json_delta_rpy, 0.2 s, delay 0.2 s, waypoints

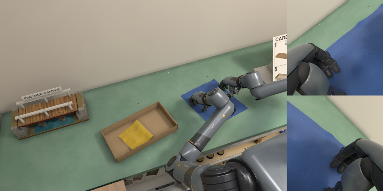R 555 -208 22, 0 0 -100, 99 11 0, 40, tips 17 18 124, 26 75 125, 6 75 125, -15 75 121. L 535 -31 23, -1 0 -100, -99 -12 1, 39, tips 17 -19 123, 26 -75 125, 6 -75 124, -15 -76 121. Camera -50 464 1027, 60 -19 -77, -38 -92 -7

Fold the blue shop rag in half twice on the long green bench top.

{"right": {"position": {"x": -0.3, "y": -0.1, "z": -9.9}, "grip": 0.43, "thumb": {"thumb_x": -0.2, "thumb_y": 0.1, "thumb_z": 0.1}, "index": {"index_x": 0.0, "index_y": 0.2, "index_z": 0.0}, "middle": {"middle_x": 0.0, "middle_y": -0.4, "middle_z": 0.0}, "ring": {"ring_x": -0.5, "ring_y": 0.4, "ring_z": 0.0}}, "left": {"position": {"x": 0.0, "y": 0.3, "z": -10.9}, "rotation": {"roll": 0.0, "pitch": -0.6, "yaw": -0.5}, "thumb": {"thumb_x": 0.0, "thumb_y": 0.1, "thumb_z": 0.0}, "index": {"index_x": -0.2, "index_y": -0.3, "index_z": -0.1}, "middle": {"middle_x": 0.0, "middle_y": -0.3, "middle_z": -0.2}, "ring": {"ring_x": 0.1, "ring_y": 0.8, "ring_z": 0.0}}}
